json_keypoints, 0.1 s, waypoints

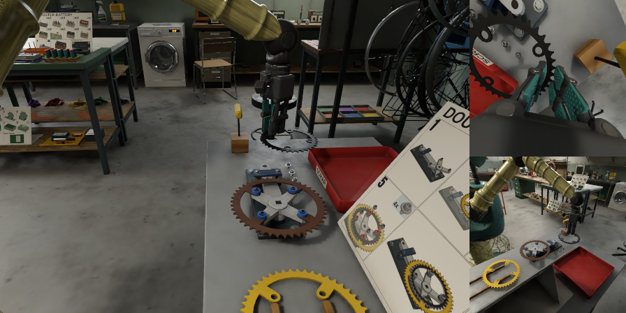R 792 -390 977, -1 0 -100, 42 91 -1, 16. Base. Camera 75 -714 1312, 74 47 -48, 53 -85 0
{"arm": {"points": [793.9, -390.2, 1096.6, 784.7, -406.8, 976.7, 800.1, -373.8, 976.5]}, "base": [0.0, 0.0, 0.000]}

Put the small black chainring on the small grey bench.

{"arm": {"points": [846.4, -361.4, 1096.0, 839.8, -369.7, 976.1, 851.8, -353.3, 976.0]}}
